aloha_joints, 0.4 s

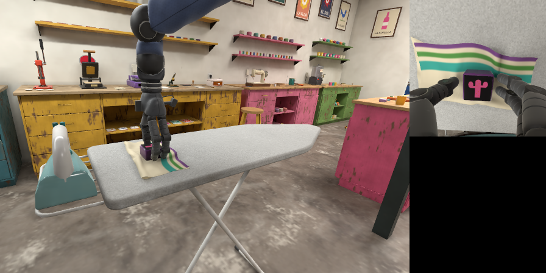R joints -53 125 21 81 -55 25 -23, 757 -729 910, 1 -1 -100, -71 71 -1, 80, tips 0 -52 177, 15 51 178, -15 51 178. Torso joints 689. Camera 478 -129 1167, 17 -93 -31, -98 -20 5
[-0.931, 2.184, 0.372, 1.412, -0.968, 0.430, -0.408, 0.53, 0.000, -0.052, 0.177, 0.015, 0.051, 0.178, -0.015, 0.051, 0.178, 0.689]

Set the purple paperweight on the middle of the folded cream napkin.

[-0.913, 2.186, 0.367, 1.415, -0.980, 0.436, -0.411, 0.56, 0.000, -0.055, 0.177, 0.015, 0.052, 0.178, -0.015, 0.053, 0.178, 0.689]
